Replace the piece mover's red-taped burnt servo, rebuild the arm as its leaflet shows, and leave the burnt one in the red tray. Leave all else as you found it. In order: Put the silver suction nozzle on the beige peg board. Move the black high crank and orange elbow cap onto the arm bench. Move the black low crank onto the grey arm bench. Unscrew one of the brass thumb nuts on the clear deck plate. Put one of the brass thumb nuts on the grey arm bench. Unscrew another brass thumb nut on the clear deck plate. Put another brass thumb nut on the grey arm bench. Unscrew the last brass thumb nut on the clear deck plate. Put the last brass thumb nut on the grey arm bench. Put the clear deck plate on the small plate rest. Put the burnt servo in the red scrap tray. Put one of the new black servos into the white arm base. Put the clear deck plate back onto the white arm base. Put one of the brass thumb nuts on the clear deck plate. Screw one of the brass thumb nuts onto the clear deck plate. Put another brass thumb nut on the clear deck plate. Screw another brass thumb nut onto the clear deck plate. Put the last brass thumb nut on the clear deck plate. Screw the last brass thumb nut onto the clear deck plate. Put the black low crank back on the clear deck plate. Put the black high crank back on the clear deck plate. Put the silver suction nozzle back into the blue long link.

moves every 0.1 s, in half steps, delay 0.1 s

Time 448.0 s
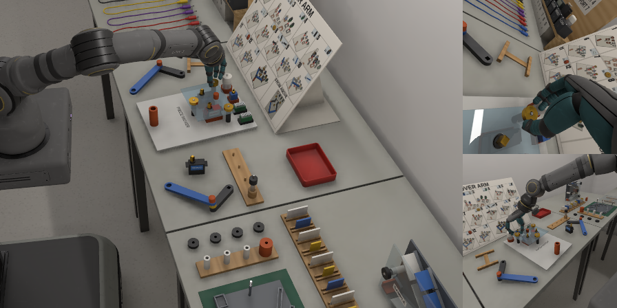C544 R491764592499600498546502589031t513515604i518560606m503558605e429687519

R504492496502624496500
R506488496502620496500m500503501e407460662
R506484498502622496500
R506484498500628494500m500501500
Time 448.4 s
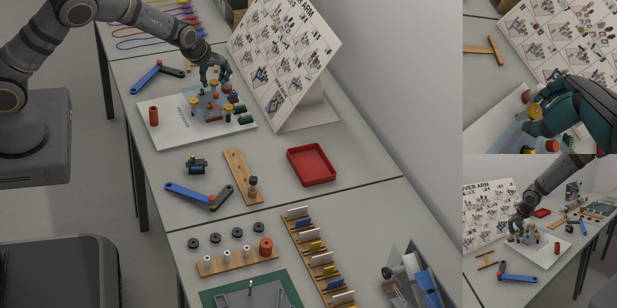C544 R490765592498600499591503542035t513515604i518563606m503563605e415674543

R506486500498634494500
R504490500496638494500
R502494502496634496500
R498500502496612498500
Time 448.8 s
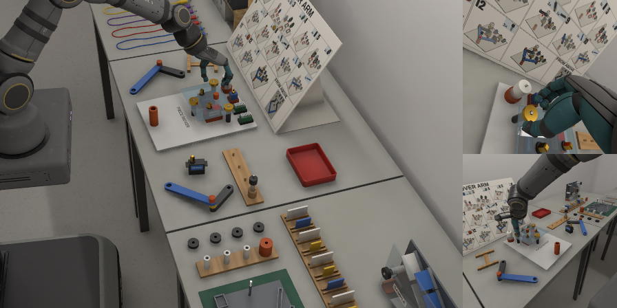C544 R492764591499600501597502476036t513515604i518563606m503564605e407677561

R496508502498582498500
R494514502498548500500
R496516498498524500500
R498512498
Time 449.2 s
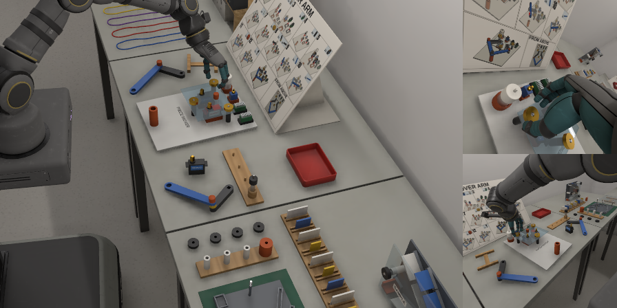C544 R491764592500600501572500431036t513515604i518563606m503564605e409686569

hold
hold
hold
hold
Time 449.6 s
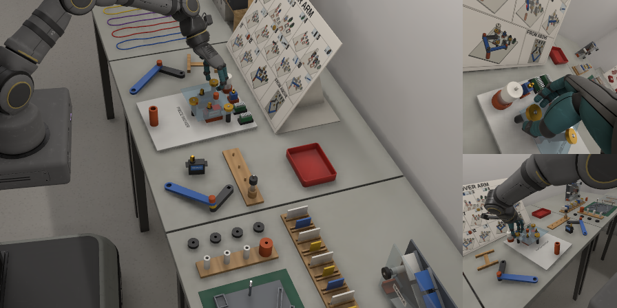C544 R491766592500600500570500428036t513515604i518563606m503564605e409688570

R500500498t500504500i500495500m500496500
Rt500505500i500494500m500495500
Rt500505500i500494500
Rt500504500i500494500m500495500
Rt500504500i500494500m500495500
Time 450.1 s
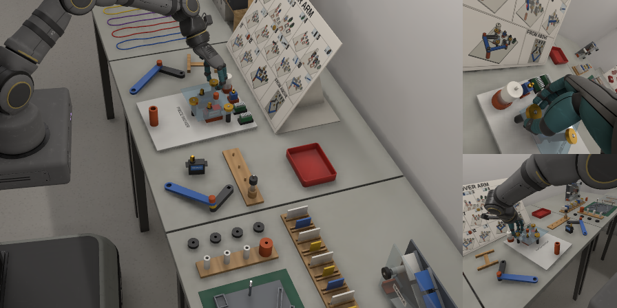C544 R491766592500600500570500428027t513519604i518558606m503559605e409688570

Rt500499500i500494500m500495500
R500500498i500493500m500495500
Ri500498499m500495500
Rm500495500
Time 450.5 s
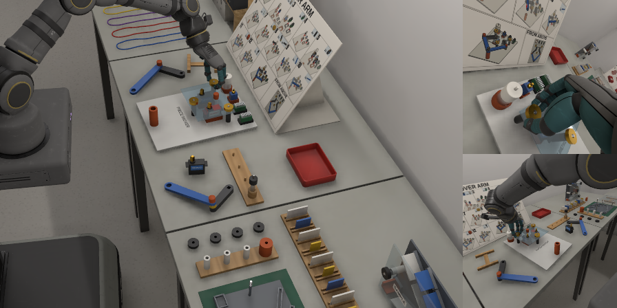C544 R491766592500600500570500428022t513518605i518553606m503553605e409688570

Rm500497500
Rt500506499i499492499m500499499
Rt501512497i499489497m500497498
R500500500500496500500t501516496i499486496m500496497
R500500500500480500500m501495498
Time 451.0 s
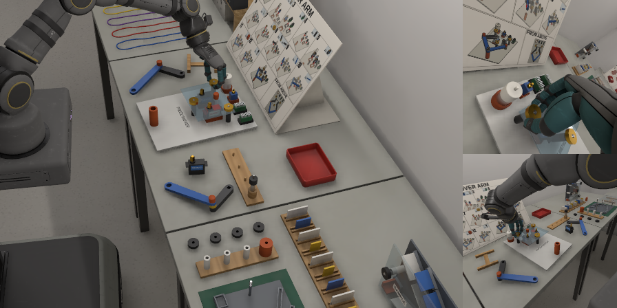C544 R491766592500600500570500428020t513520604i518552606m503552605e409688570

R500500500500460500500
R500498500502432500500
R500498500500412502500
R500500500500398502500
